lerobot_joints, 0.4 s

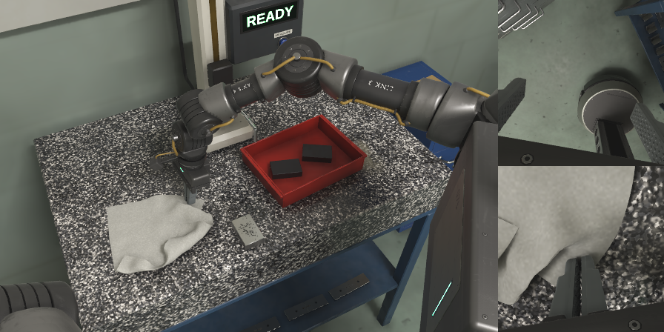R joints 94 15 -125 57 -54 22 -91, 679 -222 15, 9 11 -99, 77 -64 0, 4. L joints 132 35 -135 85 -75 35 131, 564 386 267, 0 0 -100, 0 -100 0, 110. Torso joints 767. Camera 273 468 940, 23 -65 -72, -95 -32 -1
{"right_j1.pos": 94.2, "right_j2.pos": 15.2, "right_j3.pos": -125.3, "right_j4.pos": 57.5, "right_j5.pos": -53.6, "right_j6.pos": 21.6, "right_j7.pos": -91.0, "right_grip.pos": 3, "left_j1.pos": 131.5, "left_j2.pos": 34.6, "left_j3.pos": -135.1, "left_j4.pos": 84.8, "left_j5.pos": -74.9, "left_j6.pos": 34.6, "left_j7.pos": 131.4, "left_grip.pos": 100, "t1.pos": 767.4}

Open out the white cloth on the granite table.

{"right_j1.pos": 94.2, "right_j2.pos": 18.0, "right_j3.pos": -126.5, "right_j4.pos": 56.9, "right_j5.pos": -52.8, "right_j6.pos": 22.8, "right_j7.pos": -93.8, "right_grip.pos": 6, "left_j1.pos": 131.5, "left_j2.pos": 34.4, "left_j3.pos": -135.1, "left_j4.pos": 84.6, "left_j5.pos": -74.9, "left_j6.pos": 34.7, "left_j7.pos": 131.4, "left_grip.pos": 100, "t1.pos": 767.2}
